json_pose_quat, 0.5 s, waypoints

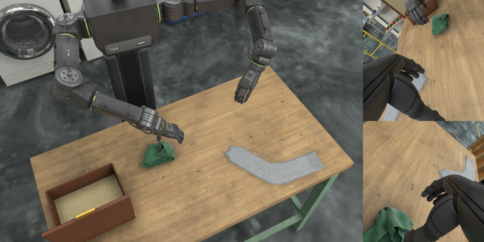R 512 51 117, -7 -13 -99, 3 99 -14, 64, tips 13 1 104, 18 78 105, 4 78 105, -11 78 102, -24 79 90. L 430 399 168, 0 0 -100, -54 84 0, 79, tips 13 7 104, 18 -85 105, 3 -85 105, -11 -86 102, -23 -84 88. Base. Camera 1287 -103 1309, -57 15 -81, 30 95 -3
{"right": {"position": [0.512, 0.051, 0.117], "rotation": [0.035, -0.018, -0.997, 0.068], "gripper": 0.064, "thumb": [0.013, 0.001, 0.104], "index": [0.018, 0.078, 0.105], "middle": [0.004, 0.078, 0.105], "ring": [-0.011, 0.078, 0.102], "little": [-0.024, 0.079, 0.090]}, "left": {"position": [0.430, 0.399, 0.168], "rotation": [0.001, -0.283, 0.959, 0.000], "gripper": 0.079, "thumb": [0.013, 0.007, 0.104], "index": [0.018, -0.085, 0.105], "middle": [0.003, -0.085, 0.105], "ring": [-0.011, -0.086, 0.102], "little": [-0.023, -0.084, 0.088]}, "base": [0.000, 0.000, 0.000]}

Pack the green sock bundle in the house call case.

{"right": {"position": [0.505, 0.078, 0.073], "rotation": [0.035, -0.010, -0.996, 0.086], "gripper": 0.065}, "left": {"position": [0.430, 0.400, 0.168], "thumb": [0.013, 0.006, 0.104], "middle": [0.003, -0.084, 0.105], "ring": [-0.011, -0.085, 0.102], "little": [-0.024, -0.085, 0.088]}}
